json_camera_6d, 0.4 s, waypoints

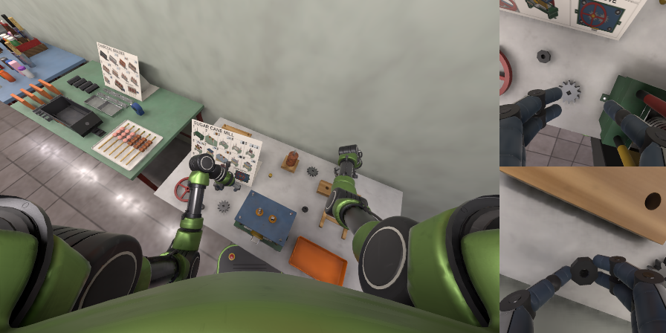R 541 45 1003, 0 50 87, -100 3 -2, 24, tips 0 -20 145, 12 21 146, -12 20 147. L -104 104 828, 3 45 89, 97 21 -14, 50, tips 0 34 146, 12 -33 146, -12 -33 147. Base. Head 0 60. Camera 954, 0 -50 -87
{"right": {"position": [0.541, 0.045, 1.003], "rotation": [0.039, 0.867, -0.496, -0.999, 0.033, -0.019], "gripper": 0.024, "thumb": [0.000, -0.020, 0.145], "index": [0.012, 0.021, 0.146], "middle": [-0.012, 0.020, 0.147]}, "left": {"position": [-0.104, 0.104, 0.828], "rotation": [0.252, -0.870, 0.424, 0.967, 0.213, -0.138], "gripper": 0.050, "thumb": [0.000, 0.034, 0.146], "index": [0.012, -0.033, 0.146], "middle": [-0.012, -0.033, 0.147]}, "base": [0.000, 0.000, 0.000], "head": [-0.001, 1.046]}

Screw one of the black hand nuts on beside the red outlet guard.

{"right": {"position": [0.540, 0.045, 1.003], "rotation": [0.039, 0.867, -0.497, -0.999, 0.033, -0.019], "gripper": 0.009, "thumb": [0.000, -0.009, 0.141], "index": [0.012, 0.010, 0.143], "middle": [-0.012, 0.010, 0.144]}, "left": {"position": [-0.192, 0.105, 0.975], "rotation": [0.393, -0.797, 0.459, 0.920, 0.339, -0.198], "gripper": 0.050, "thumb": [0.000, 0.034, 0.145], "index": [0.012, -0.033, 0.146], "middle": [-0.012, -0.033, 0.147]}, "base": [0.000, 0.000, 0.000], "head": [0.000, 1.046]}
